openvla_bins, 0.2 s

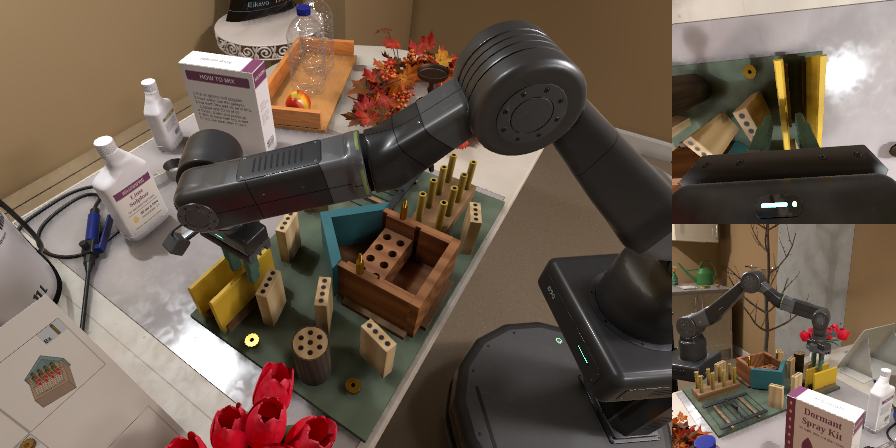R -157 77 702, 3 69 72, -82 -40 41, 32. Camera 671, -2 -69 -73

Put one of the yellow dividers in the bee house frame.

128 134 134 128 128 128 74
